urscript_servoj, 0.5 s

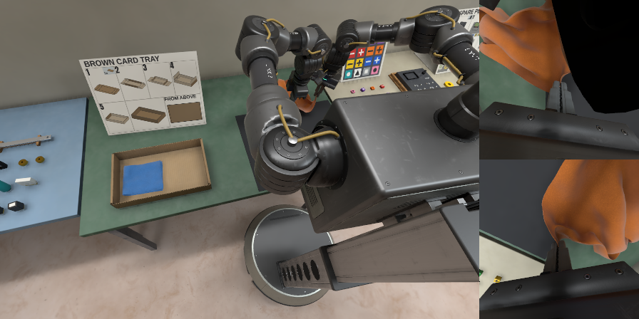R joints 89 12 -112 76 -66 2 14, 585 -130 856, 4 1 -100, 63 77 3, 2. L joints 88 0 -105 79 -73 -4 76, 539 12 880, 9 -1 -100, -99 6 -9, 2. Torso joints 764. Base. Camera -106 390 1606, 47 -12 -88, -17 -98 4
servoj([1.5450, 0.2094, -1.9618, 1.3203, -1.1518, 0.0425, 0.2473]) # right
rq_move(251) # right
servoj([1.5346, -0.0022, -1.8403, 1.3859, -1.2782, -0.0748, 1.3317]) # left
rq_move(251) # left
set_torso([0.764])
set_base([0.000, 0.000, 0.0000])

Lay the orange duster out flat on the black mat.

servoj([1.5795, 0.2961, -1.8601, 1.5941, -1.2430, -0.0755, 0.7836]) # right
rq_move(255) # right
servoj([1.6932, 0.0580, -1.9166, 1.6622, -1.2352, -0.0198, 1.6112]) # left
rq_move(255) # left
set_torso([0.769])
set_base([0.000, 0.000, 0.0001])
